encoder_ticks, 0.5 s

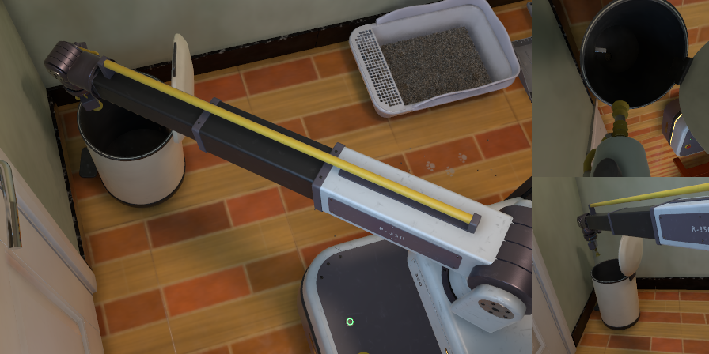R joints 47 78 230 227 -5 -86 40, 647 -657 445, -16 5 -99, -98 -8 16, 40. Torso joints 330. Camera 567 130 1825, -16 -34 -92, -96 29 6
2579,2935,230,227,1992,1066,2502,40,330

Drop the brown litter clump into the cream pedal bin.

2580,2998,222,219,1991,1002,2495,40,330
